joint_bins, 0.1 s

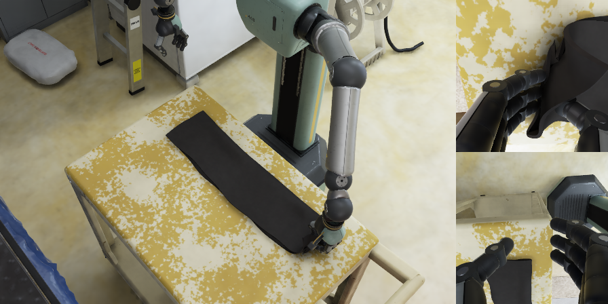R joints 140 43 -119 131 -73 31 -7, 399 -200 1029, 0 0 -100, -100 -1 0, 45, tips 0 -32 145, 23 31 147, 0 31 147, -23 31 147. L joints -51 138 -21 69 -8 51 -142, 502 663 875, 1 -6 -100, -1 -100 6, 5, tips 0 28 144, 23 7 143, 0 5 144, -23 4 145. Torso joints 670. Camera 1192 1029 2355, -38 -45 -81, -75 67 -1

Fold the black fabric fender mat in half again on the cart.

128 128 128 128 128 128 128 92 128 128 128 128 128 128 128 128 128 128 128 128 135 131 122 127 127 133 127 0 128 128 128 128 128 128 128 128 128 128 128 128 128
